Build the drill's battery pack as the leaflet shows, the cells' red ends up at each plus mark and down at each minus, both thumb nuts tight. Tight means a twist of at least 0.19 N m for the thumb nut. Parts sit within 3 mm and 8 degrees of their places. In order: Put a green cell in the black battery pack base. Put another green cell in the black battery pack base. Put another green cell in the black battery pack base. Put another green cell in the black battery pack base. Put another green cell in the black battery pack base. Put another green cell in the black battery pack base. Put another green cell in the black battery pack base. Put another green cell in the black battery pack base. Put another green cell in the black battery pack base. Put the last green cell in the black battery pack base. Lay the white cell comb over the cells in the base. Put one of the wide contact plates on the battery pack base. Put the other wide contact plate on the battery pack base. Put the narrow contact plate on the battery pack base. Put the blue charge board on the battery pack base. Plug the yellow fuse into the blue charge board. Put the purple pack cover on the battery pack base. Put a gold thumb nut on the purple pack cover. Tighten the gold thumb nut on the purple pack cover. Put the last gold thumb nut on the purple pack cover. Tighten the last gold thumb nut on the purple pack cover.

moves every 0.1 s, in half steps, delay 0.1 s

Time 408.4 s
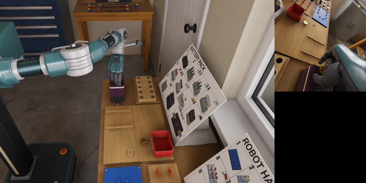C541 R479662452503600501494501400017t515525624i515570625m506544574r490540566l479539560e446601403

R494498496498442501500
R494498496500440500500
R497500497498440501500
R497500499498440501500
R497498499498438501500
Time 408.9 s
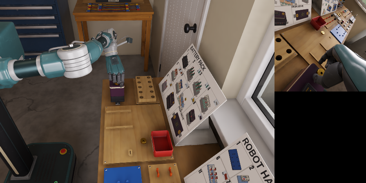C541 R479662451502600500547500412018t516524624i515570625m506544574r490540566l479539560e447596394

R497500497498438501500t498500500
R495500498498442501500
R494500496500462500500t493501500
Rt491501500
R498498501500502500500t489502500
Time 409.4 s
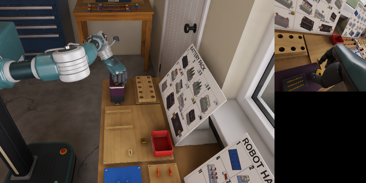C541 R479662452501600501582499442018t522523624i515570625m506544574r490540566l479539560e447594386

Rt488502500
R497500497t488502499
Rt490503499
Rt491505499
R499500496500504500500t491505498
